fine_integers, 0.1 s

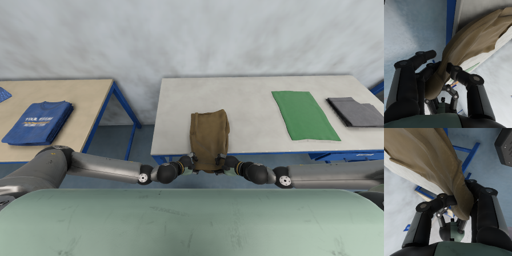R 333 -126 894, 44 53 -73, -85 -1 -52, 0, tips 0 11 124, 23 25 147, 0 18 148, -23 25 146. L 340 -23 881, 45 -53 -72, 85 1 52, 0, tips 0 2 140, 23 -31 147, 0 -15 147, -23 -25 147. Base. Head 0 58. Camera 122 -1 1565, 53 0 -85, 0 -100 0
33285,-12602,89427,-18244,15347,91,0,0,1112,12431,2303,2516,14681,0,1766,14829,-2303,2508,14646,34003,-2322,88082,18040,15460,-40,0,0,184,14001,2303,-3141,14671,0,-1548,14690,-2303,-2514,14687,0,0,0,8,10125

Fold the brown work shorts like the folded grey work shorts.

33640,-12674,91216,-18573,16046,588,0,0,1512,12031,2303,2549,14641,0,410,14471,-2303,2526,14700,34161,-2459,89883,18309,16142,-587,0,0,-925,13275,2303,-3109,14665,0,-99,14171,-2303,-2480,14679,10,-11,-4,4,10125
